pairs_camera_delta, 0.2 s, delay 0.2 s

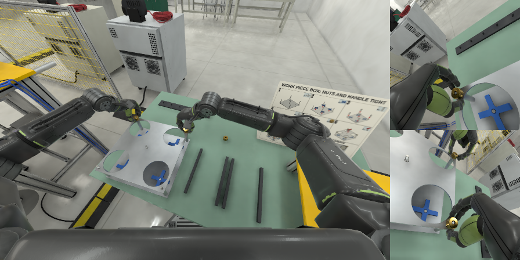R -42 -5 622, 1 62 78, -81 -46 37, 26, tips 15 27 124, 24 67 125, 6 68 125, -9 40 62, -21 40 56. L -304 -65 667, 1 61 79, -17 78 -60, 28, tips 16 -26 124, 24 -68 125, 7 -69 126, -9 -40 62, -21 -40 56. Base. Head 0 52. Camera 591, 0 -62 -79

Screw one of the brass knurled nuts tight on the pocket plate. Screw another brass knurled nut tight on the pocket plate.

R: position x=+1 y=+0 z=+0 rotation rx=-0.4 ry=-25.4 rz=-31.4 grip=-5 thumb thumb_x=+0 thumb_y=+3 thumb_z=+0 index index_x=+0 index_y=-2 index_z=+0 middle middle_x=+0 middle_y=-4 middle_z=+0 ring ring_x=-1 ring_y=+0 ring_z=+3 little little_x=+0 little_y=+0 little_z=+4 | L: position x=+0 y=-2 z=+0 rotation rx=+0.0 ry=-26.1 rz=-33.7 grip=-6 thumb thumb_x=-1 thumb_y=-4 thumb_z=+0 index index_x=+0 index_y=+4 index_z=+0 middle middle_x=+0 middle_y=+6 middle_z=-1 ring ring_x=+0 ring_y=-1 ring_z=+4 little little_x=+0 little_y=+1 little_z=+4 | base forward=+0 left=+0 turn_left=+0.0
